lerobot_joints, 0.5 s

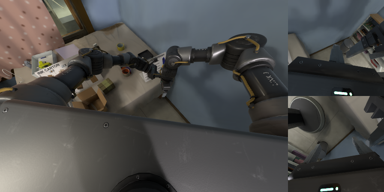R joints 82 10 -110 95 -70 -10 75, 465 -81 258, 0 0 -100, 98 17 0, 100. L joints 66 11 -104 59 -18 31 -118, 566 -75 260, -7 -86 -50, -99 -1 15, 0. Torso joints 945. Base. Camera 107 6 878, 41 6 -91, 14 -99 0
{"right_j1.pos": 81.8, "right_j2.pos": 10.0, "right_j3.pos": -109.6, "right_j4.pos": 95.0, "right_j5.pos": -69.7, "right_j6.pos": -9.9, "right_j7.pos": 74.6, "right_grip.pos": 91, "left_j1.pos": 65.9, "left_j2.pos": 10.8, "left_j3.pos": -103.6, "left_j4.pos": 59.3, "left_j5.pos": -18.1, "left_j6.pos": 30.6, "left_j7.pos": -117.6, "left_grip.pos": 0, "t1.pos": 945.2, "forward.pos": 0.0, "left.pos": 0.0, "turn_left.pos": 0.0}

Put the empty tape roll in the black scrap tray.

{"right_j1.pos": 81.9, "right_j2.pos": 9.8, "right_j3.pos": -109.6, "right_j4.pos": 95.1, "right_j5.pos": -69.8, "right_j6.pos": -9.9, "right_j7.pos": 74.9, "right_grip.pos": 91, "left_j1.pos": 65.9, "left_j2.pos": 11.1, "left_j3.pos": -103.6, "left_j4.pos": 59.8, "left_j5.pos": -18.1, "left_j6.pos": 30.5, "left_j7.pos": -117.6, "left_grip.pos": 0, "t1.pos": 945.2, "forward.pos": 140.2, "left.pos": 17.0, "turn_left.pos": 14.2}
